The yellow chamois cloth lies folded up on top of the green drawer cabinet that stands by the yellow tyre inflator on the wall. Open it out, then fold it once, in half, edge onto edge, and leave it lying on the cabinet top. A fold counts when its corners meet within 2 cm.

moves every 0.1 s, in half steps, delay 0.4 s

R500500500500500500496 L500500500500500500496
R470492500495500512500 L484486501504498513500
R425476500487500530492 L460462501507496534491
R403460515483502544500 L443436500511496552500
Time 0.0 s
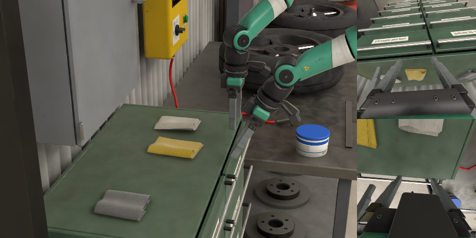C524 R536680641500600500525500597080e576575660 L533679598454588512475500403080e609589578

R410454538485504549496 L438418500511496560496
R437454567489506550500 L441406500511496560500
R457456595493508552496 L440400502510498559495
R474456618497512554500 L442396507510500556500
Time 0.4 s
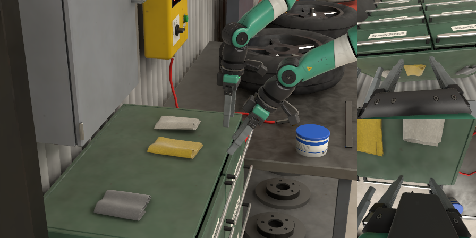C524 R529678641490599496525507597072e578578662 L529675598444582513476499403071e611588578

R490456633501518555496 L443394508509502551496
R507460639506522554500 L448398514509506546500
R525464642510524553496 L458402522511510542496
R535458641517524555500 L467412535511518536500
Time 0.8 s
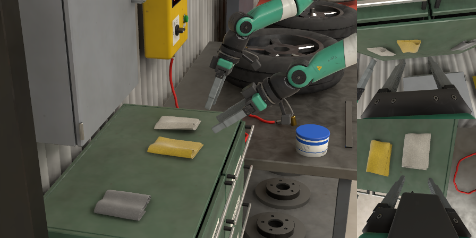C524 R518669653461592490524521595064e593586672 L518659599419556517478498403062e615587577

R539444637525522558496 L480422550513526529495
R537422622529520560500 L494436565510534520500
R528404603534516558496 L507448577509538513496
R517396579534510553500 L518460586507544507500
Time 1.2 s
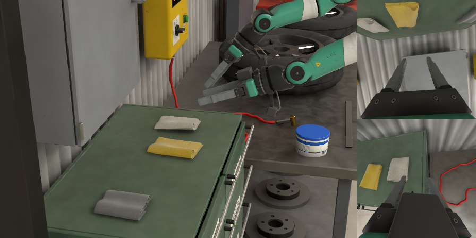C524 R519663677434575498528527592056e613591679 L510642602408531523475497403054e616587578

R504396558533504548496 L528472594506548500495
R498402537532498541500 L533486594502550493500
R496414517528492534496 L539502591498552486496
R495428491524482527500 L540516580491550478500
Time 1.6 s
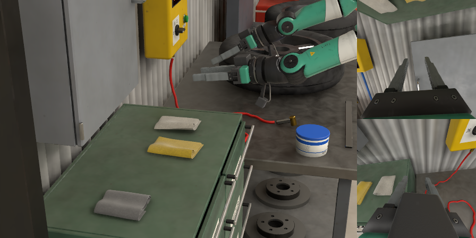C524 R525649696413547517530522593048e629590677 L509630613411518542457498410045e615587580

R493444468520474519500 L539528567484546474500
R493458444519466512500 L533536548478538469500
R493466426518460508500 L527542530473532467500
R491474412518454505500 L519540512470524470500
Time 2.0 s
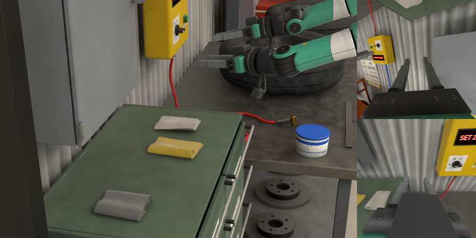C524 R524632702405522521524511597040e634589674 L515628629429521567432502427036e613588580

R490478399518448502500 L514536498470520473500
R490486393523444498500 L511530488469514474500
R492492392526442496500 L503524479469508477500
R495500399529442490500 L497520473467504478500
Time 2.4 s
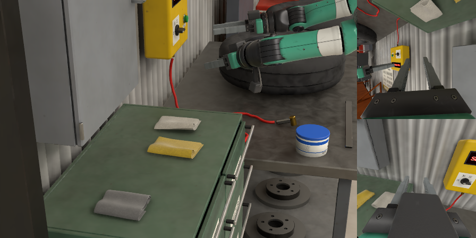C524 R523625692401513503503501600040e635588673 L520634637451541577418507443036e608589580

R501508405528444486500 L493514468467500481500
R504516418529446482500 L488506465467498484500
R508522428528450477500 L484500464470494487500
R512524441525454474500 L479490465471492491500
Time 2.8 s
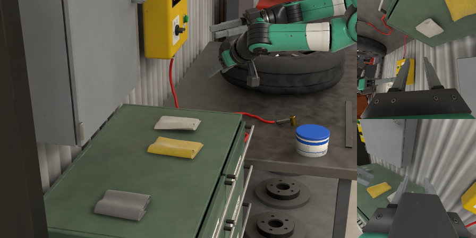C524 R522622674405515473471487595040e634589673 L522639635464561570415510448036e603590581

R518524449523460471500 L476482468472492493500
R524522457521464470500 L476474473475494496500
R527520465522466467500 L476466479479496497500
R530516470520468466500 L481470488486498499500
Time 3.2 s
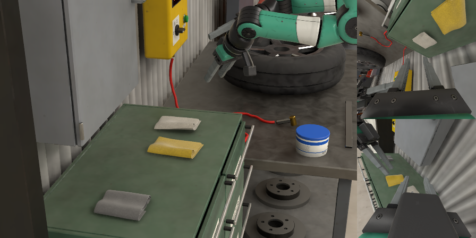C524 R523625660420532449442477578040e629590675 L520640629469577556417508445036e598591582

R531508475522472464500
R532502476522476464500 L497494500497500500500
R534496478525478464500
R535490479523480466500
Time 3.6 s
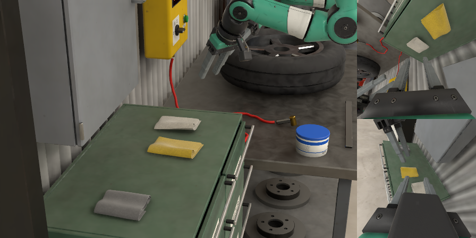C524 R527629653440552440423481560040e624591678 L516636624470585544419501441036e592591583

R538480479523480466500
R531480483517486474500
hold
R507496496503496495500
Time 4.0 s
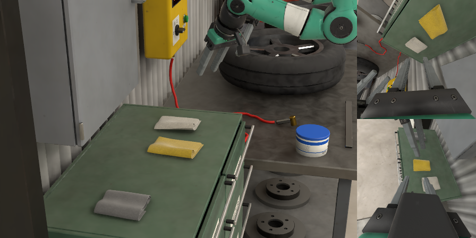C524 R533629649462571441412491546040e616591679 L515634624470586542419500441036e590591583

hold
hold
hold
B502498505
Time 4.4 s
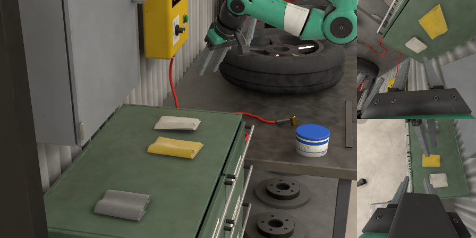C524 R537626646476581446408499539040e610590679 L515634624470586542419500441036e590591583

B507493519
B513486537
B519480553
B523476563
B525474567
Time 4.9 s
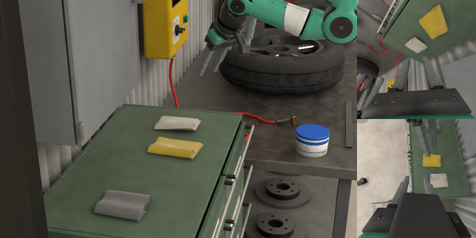C524 R537626646477581446408500538040e609590680 L515634624469586541420500441036e591591583

B524475564
B521479554
B515485540
B508492522
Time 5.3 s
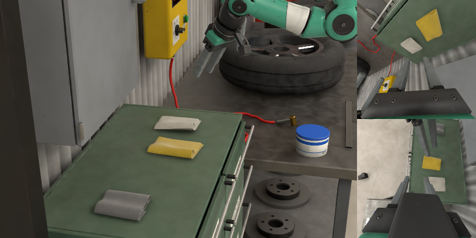C524 R531626646485581444403500525040e597590688 L511634621464586537428500430036e592591590

R501500499
L501500499
hold
hold
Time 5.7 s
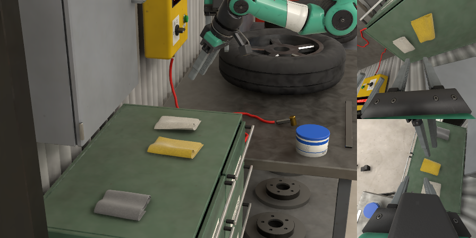C524 R522626644494581442400500510040e581590697 L507634617459586531440500420036e592591600

hold
hold
R500508500e500508500 L500508500e500508500
R500518500e500518500 L500518500e500518500
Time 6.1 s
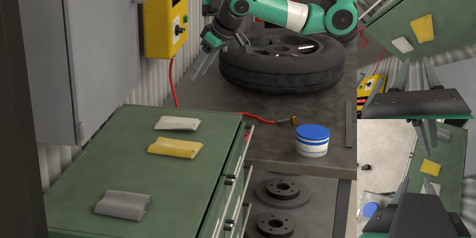C524 R522626644495581442400500508040e580590698 L507634616458586530441500419036e592591600

R500534500e500534500 L500534500e500534500
R500546500e500544500 L500546500e500544500
R500558500e503550500 L500558500e503550500
R500560500e503552500 L500560500e503550500
R500560500e503550500 L500558500e503550500
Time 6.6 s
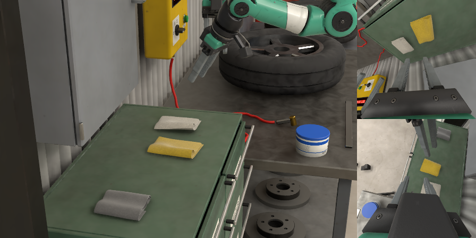C524 R522628644495581442400500508040e580592698 L507636616458586530441500419036e592592600

R500552500e500550500 L500552500e500550500
R500550500e500550500 L500550500e500550500
R500548500e500550500 L500550500e500550500
R500548500e500550500 L500548500e500550500
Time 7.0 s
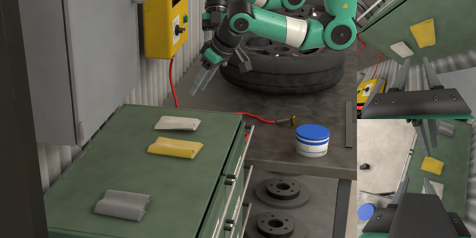C524 R522638644495581442400500508040e581600698 L507646616458586530441500419036e592600600

R500548500e500550500 L500550500e500550500
R500550500e500550500 L500550500e500550500
R500550500e500550500 L500550500e500550500
R500550500e500550500 L500548500e500550500
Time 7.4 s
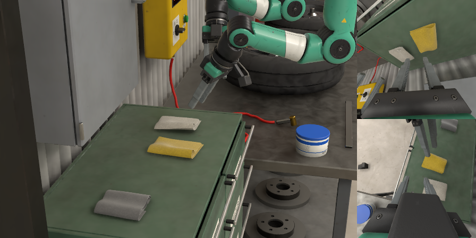C524 R522647644495581442400500508040e581608698 L507655616458586530441500419036e592609600

R500550500e500550500 L500548500e500550500
R500548500e500550500 L500548500e500550500
R500550500e500550500 L500550500e500550500
R500548500e500550500 L500548500e500550500
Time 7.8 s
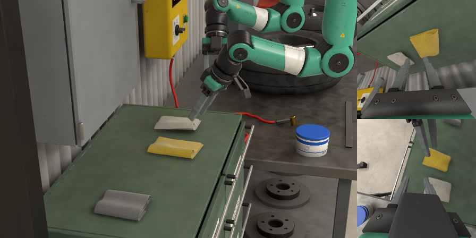C524 R522656644495581442400500508040e581617698 L507664616458586530441500419036e592618600

R500542500e497550500 L500542500e500550500
R500530500e496544498 L500530500e497544500
L500516500
hold
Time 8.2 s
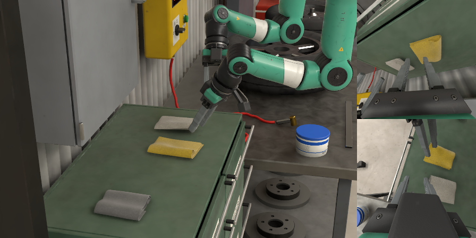C524 R522665644495581442400500508040e581626698 L507672616458586530441500419036e592626600

hold
hold
hold
L500510497497502500500
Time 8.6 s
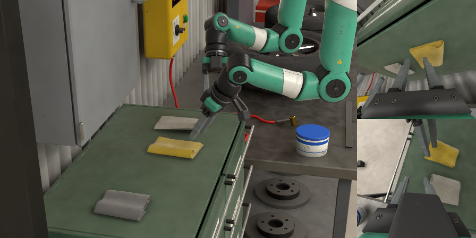C524 R522669644495581442400500509040e580634698 L507677616458586530441500419036e592634600

L502516496497504500500
L502522493494506500500
L502524493
L502526493494504500500
L502524493496504498500
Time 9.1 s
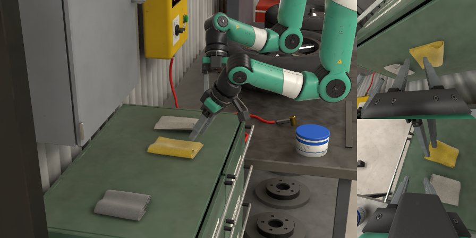C524 R522669644495581442400500508040e580634698 L507678616459586530441500419036e592634600

L503516495496504498500
hold
hold
hold
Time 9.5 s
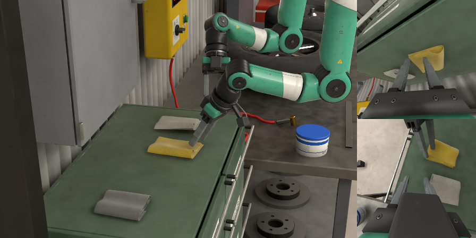C524 R522670644495581442400500508040e580634698 L508682615460587529439498421036e592634600

L500502500
L499504501
L497508503
L496510504
L497512503
hold
